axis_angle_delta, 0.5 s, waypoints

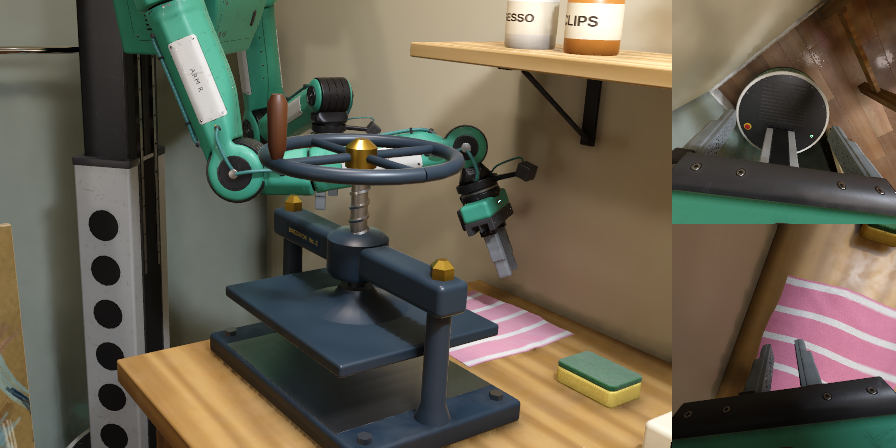R 676 -246 886, 40 -10 -91, -26 -97 -1, 26. L 310 46 905, 0 0 -100, 0 -100 0, 110. Camera 648 -1525 1306, -19 94 -27, 98 21 3

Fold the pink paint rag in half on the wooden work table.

right position: 9.0 -4.7 -3.3; rotation: -0.02 -0.09 1.00 21.3
left position: 0.0 0.0 0.0
